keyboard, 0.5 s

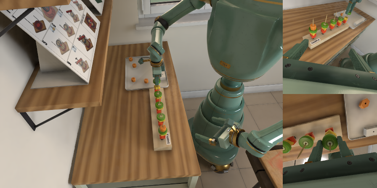R 37 813 889, 0 100 0, -3 0 100, 39. L 232 747 502, -61 45 65, 73 0 68, 110. Camera 1719, -5 72 69, 100 6 0

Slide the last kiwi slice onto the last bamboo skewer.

R> a1 f12 s1 x1
